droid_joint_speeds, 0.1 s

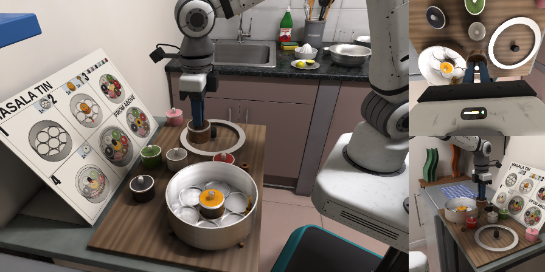R joints -46 18 95 0 67 22, 417 370 170, 1 0 -100, 41 -91 0, 12. Torso joints 443. Camera 72 793 490, 51 -65 -56, -80 -60 -3

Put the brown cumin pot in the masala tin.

[-0.38, -0.17, 0.28, 0.00, -0.11, 0.38, 0.93, 0.000]
